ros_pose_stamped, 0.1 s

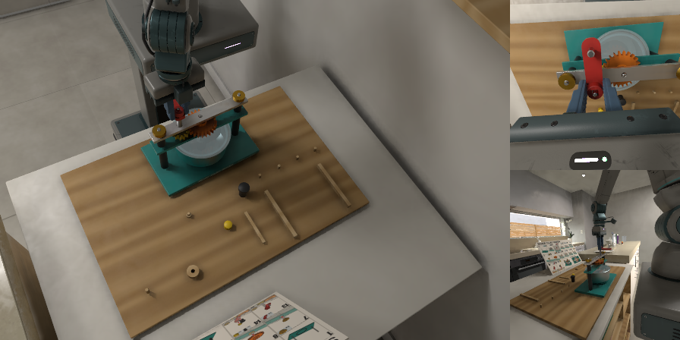R 400 -136 219, 0 0 -100, -6 100 0, 23. Base. Camera 927 -333 954, -38 33 -87, 50 86 11
pose: {position: {x: 0.3998, y: -0.1356, z: 0.2187}, orientation: {x: -0.032, y: 0.999, z: -0.001, w: 0.001}}
gripper: {position: 0.0231}
base: {forward: 0.0000, left: 0.0000, turn_left: 0.000}

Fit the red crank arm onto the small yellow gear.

pose: {position: {x: 0.3999, y: -0.1356, z: 0.2136}, orientation: {x: -0.032, y: 0.999, z: -0.001, w: 0.001}}
gripper: {position: 0.0004}
